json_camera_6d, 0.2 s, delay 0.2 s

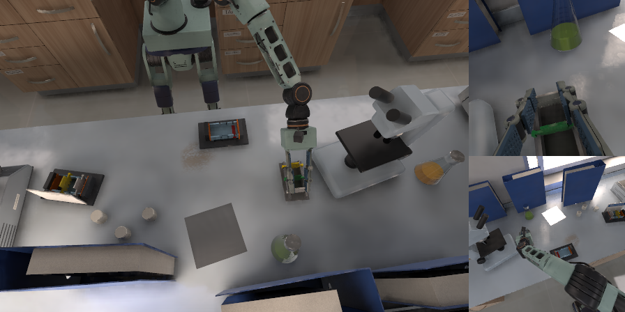R 206 92 811, 8 98 20, -100 9 -3, 35. Base. Camera 831, -1 -44 -90
{"arm": {"position": [0.206, 0.092, 0.811], "rotation": [0.046, 0.200, -0.979, -0.996, 0.086, -0.029], "gripper": 0.035}, "base": [0.000, 0.000, 0.000]}

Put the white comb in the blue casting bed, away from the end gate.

{"arm": {"position": [0.195, 0.067, 0.786], "rotation": [0.088, 0.194, -0.977, -0.988, 0.141, -0.061], "gripper": 0.026}, "base": [0.000, 0.000, 0.000]}
